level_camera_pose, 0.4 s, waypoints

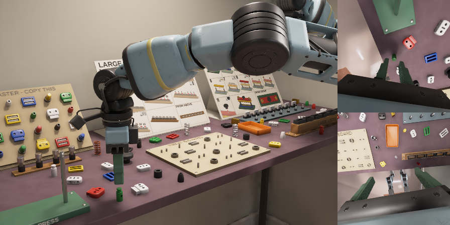R 387 142 1201, 0 100 0, 71 0 70, 110. L -113 334 758, 0 100 0, -12 0 99, 28. Base. Camera 397, 0 24 97, 100 0 0
R597535550500600500571500570110 L472584439500600500488500599028 B500500500

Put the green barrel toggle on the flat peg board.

R597536550 L471594440500600500488500599028
